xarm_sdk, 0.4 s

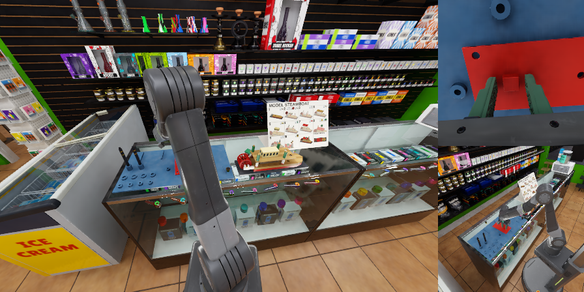R 492 239 31, 6 2 -100, 95 31 6, 35. Head 4 36. Camera -81 7 579, 81 6 -59, 7 -100 0
arm.set_servo_cartesian([491.9, 239.1, 31.4, 176.4, 0.0, 108.1])
arm.set_gripper_position(273)
head.move(4.0, 36.0)

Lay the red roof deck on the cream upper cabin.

arm.set_servo_cartesian([492.3, 240.1, 30.2, 176.4, 0.0, 108.1])
arm.set_gripper_position(72)
head.move(4.1, 36.0)
